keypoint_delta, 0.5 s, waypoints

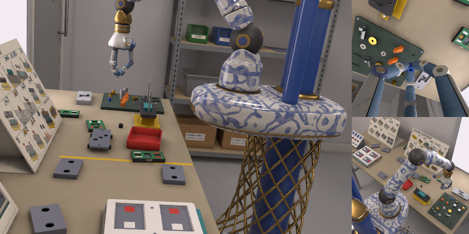R -187 285 1471, -1 100 0, -100 -1 -9, 8, tips 0 -12 146, 11 6 146, -10 5 147. Base. Camera 426, 3 29 96, 99 -12 0

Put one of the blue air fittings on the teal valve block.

R608503422494499499510500501t500507497i491496495m509495495
